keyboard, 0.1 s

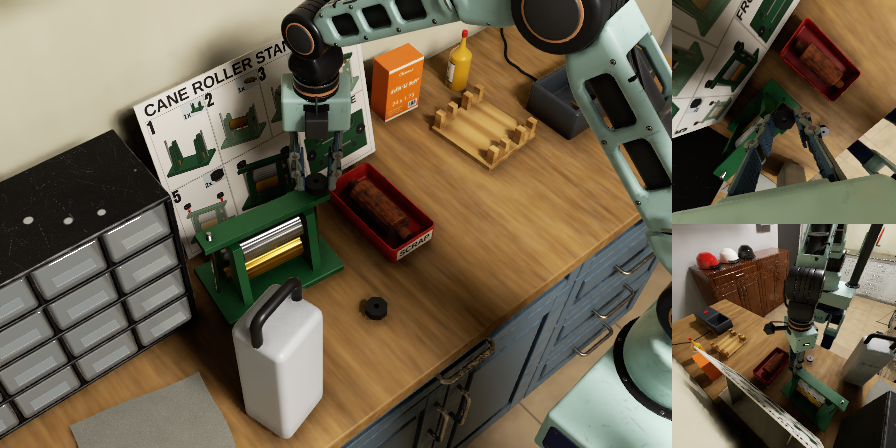R -19 873 809, 0 100 0, 100 0 4, 34. Base. Camera 1876, 1 77 63, 100 -1 0

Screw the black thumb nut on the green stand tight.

> f1 e2 x34
